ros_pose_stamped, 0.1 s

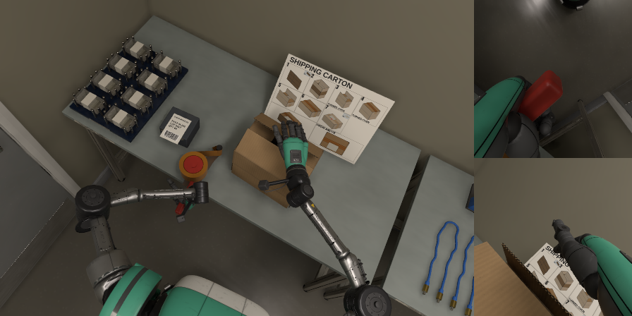R 678 45 1099, 59 31 -75, 66 34 67, 0, tips 55 104 74, 21 106 124, 4 107 126, -13 106 121, -31 101 104. L 423 340 817, 6 88 -47, 4 47 88, 45, tips -13 27 109, 19 -30 84, 5 -36 68, -8 -30 66, -27 -61 112. Base. Camera 96 20 2122, 41 12 -91, 44 -90 8
right_pose: {position: {x: 0.6778, y: 0.0451, z: 1.0993}, orientation: {x: 0.486, y: 0.797, z: 0.306, w: 0.184}}
right_gripper: {position: 0.0000}
right_thumb: {thumb_x: 0.0554, thumb_y: 0.1038, thumb_z: 0.0743}
right_index: {index_x: 0.0211, index_y: 0.1059, index_z: 0.1241}
right_middle: {middle_x: 0.0039, middle_y: 0.1069, middle_z: 0.1257}
right_ring: {ring_x: -0.0129, ring_y: 0.1065, ring_z: 0.1213}
right_little: {little_x: -0.0314, little_y: 0.1006, little_z: 0.1044}
left_pose: {position: {x: 0.4233, y: 0.3396, z: 0.8170}, orientation: {x: 0.031, y: 0.857, z: 0.514, w: 0.016}}
left_gripper: {position: 0.0449}
left_thumb: {thumb_x: -0.0130, thumb_y: 0.0269, thumb_z: 0.1086}
left_index: {index_x: 0.0187, index_y: -0.0303, index_z: 0.0835}
left_middle: {middle_x: 0.0045, middle_y: -0.0357, middle_z: 0.0678}
left_ring: {ring_x: -0.0082, ring_y: -0.0304, ring_z: 0.0657}
left_little: {little_x: -0.0274, little_y: -0.0611, little_z: 0.1117}
base: {forward: 0.0000, left: 0.0000, turn_left: 0.000}

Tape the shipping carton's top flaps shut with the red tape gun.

right_pose: {position: {x: 0.6780, y: 0.0446, z: 1.0969}, orientation: {x: 0.486, y: 0.797, z: 0.306, w: 0.185}}
right_index: {index_x: 0.0211, index_y: 0.1059, index_z: 0.1242}
right_middle: {middle_x: 0.0039, middle_y: 0.1071, middle_z: 0.1257}
right_little: {little_x: -0.0321, little_y: 0.1036, little_z: 0.1032}
left_pose: {position: {x: 0.4232, y: 0.3392, z: 0.8177}, orientation: {x: 0.029, y: 0.857, z: 0.514, w: 0.018}}
left_thumb: {thumb_x: -0.0130, thumb_y: 0.0266, thumb_z: 0.1088}
left_index: {index_x: 0.0187, index_y: -0.0304, index_z: 0.0835}
left_middle: {middle_x: 0.0044, middle_y: -0.0362, middle_z: 0.0670}
left_ring: {ring_x: -0.0080, ring_y: -0.0320, ring_z: 0.0627}
left_little: {little_x: -0.0268, little_y: -0.0601, little_z: 0.1116}
base: {forward: -0.0001, left: 0.0000, turn_left: 0.000}
